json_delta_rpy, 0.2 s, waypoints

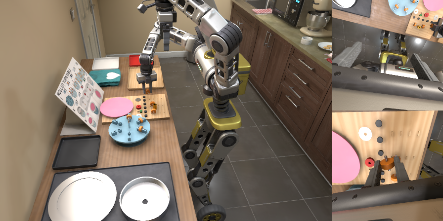R 370 -180 111, 0 0 -100, -98 -21 0, 29. L 307 152 548, 0 0 -100, 0 -100 0, 110. Base. Camera 419 1091 921, -10 -79 -60, -99 13 0

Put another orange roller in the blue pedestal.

{"right": {"position": {"x": 14.0, "y": 28.5, "z": 8.0}, "rotation": {"roll": 0.0, "pitch": 0.0, "yaw": 6.5}, "grip": 0.22}, "left": {"position": {"x": -0.2, "y": -0.1, "z": 0.1}}, "base": {"forward": 0.0, "left": -0.1, "turn_left": 0.0}}
